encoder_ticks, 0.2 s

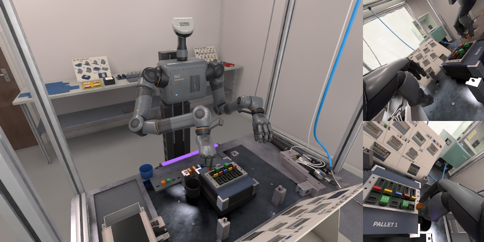R joints 36 31 -41 107 14 -96 68, 602 -117 148, -1 0 -100, 96 -30 -1, 1, tips 15 34 123, 25 58 124, 6 45 63, -14 43 56. L joints -4 13 -3 130 29 -60 -11, 550 205 163, 42 -20 -88, -81 35 -47, 55, tips 17 -11 124, 27 -82 125, 6 -83 125, -16 -84 121. Torso joints 673. Base. Camera 1126 -445 692, -82 33 -47, 38 92 -3
2459,2405,1576,3266,2211,958,2820,1,15,34,123,25,58,124,6,45,63,-14,43,56,1997,2199,2019,3528,2381,1361,1921,55,17,-11,124,27,-82,125,6,-83,125,-16,-84,121,673,0,0,2048

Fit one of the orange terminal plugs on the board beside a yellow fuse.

2469,2391,1560,3241,2203,974,2831,0,19,52,117,24,43,118,6,45,63,-13,43,56,1997,2199,2019,3529,2380,1360,1922,55,17,-11,124,27,-83,125,6,-83,125,-16,-84,121,673,0,0,2048
